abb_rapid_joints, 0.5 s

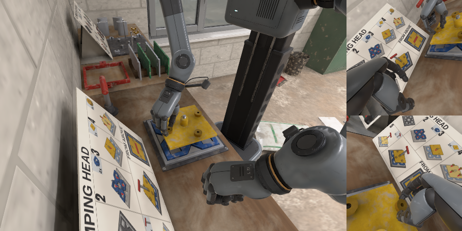R joints 99 23 -128 88 43 -34 115, 613 58 863, 0 1 -100, 98 21 1, 10, tips 14 27 123, 25 63 125, 6 44 69, -13 40 61. L joints 69 57 -99 42 -23 52 95, 686 328 915, 0 0 -100, -57 82 0, 24, tips 17 -19 124, 26 -74 125, 6 -44 75, -13 -41 66. Torso joints 695. Camera 906 402 1324, -51 -55 -66, -75 66 2
T_ROB_R: MoveAbsJ [99.0,22.5,-128.1,88.3,42.6,-33.9,115.3], vmax, fine, tool0;
T_ROB_R: g_MoveTo 10.3;
T_ROB_R: Set_thumb [14.2,26.6,123.3];
T_ROB_R: Set_index [24.9,62.7,124.8];
T_ROB_R: Set_middle [5.6,44.1,68.8];
T_ROB_R: Set_ring [-13.2,40.1,61.1];
T_ROB_L: MoveAbsJ [68.8,57.5,-98.9,42.4,-23.0,52.5,95.2], vmax, fine, tool0;
T_ROB_L: g_MoveTo 23.7;
T_ROB_L: Set_thumb [16.7,-18.6,123.6];
T_ROB_L: Set_index [26.0,-73.7,124.6];
T_ROB_L: Set_middle [5.6,-43.7,74.7];
T_ROB_L: Set_ring [-13.1,-40.5,66.3];
Set_torso [695.4];

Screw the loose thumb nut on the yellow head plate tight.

T_ROB_R: MoveAbsJ [93.5,5.6,-114.5,68.1,76.8,-75.9,137.2], vmax, fine, tool0;
T_ROB_R: g_MoveTo 0.0;
T_ROB_R: Set_thumb [20.2,45.6,118.3];
T_ROB_R: Set_index [24.1,46.8,119.1];
T_ROB_R: Set_middle [5.6,44.1,64.4];
T_ROB_R: Set_ring [-13.2,41.1,57.4];
T_ROB_L: MoveAbsJ [69.0,57.5,-98.9,42.5,-23.1,52.5,95.3], vmax, fine, tool0;
T_ROB_L: g_MoveTo 24.0;
T_ROB_L: Set_thumb [16.6,-18.8,123.6];
T_ROB_L: Set_index [25.7,-73.6,124.6];
T_ROB_L: Set_middle [5.6,-43.7,74.8];
T_ROB_L: Set_ring [-13.3,-40.5,66.4];
Set_torso [693.8];
